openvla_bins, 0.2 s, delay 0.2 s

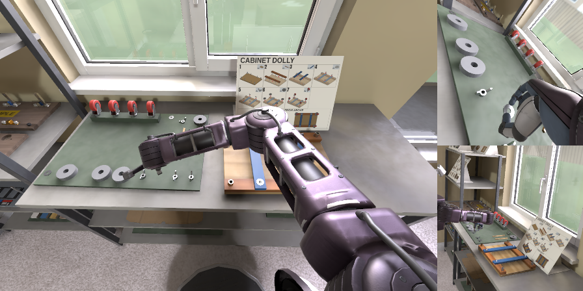R -208 74 600, -1 65 76, -47 -67 57, 10, tips 15 23 91, 15 53 92, 5 37 54, -8 35 49, -18 34 44. Base. Head -15 49. Camera 555, 0 -66 -75

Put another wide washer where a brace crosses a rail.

170 115 134 127 137 141 0 128 128 128 128 128 128 128 128 128 128 128 128 128 128 128 128 128 128 128 128
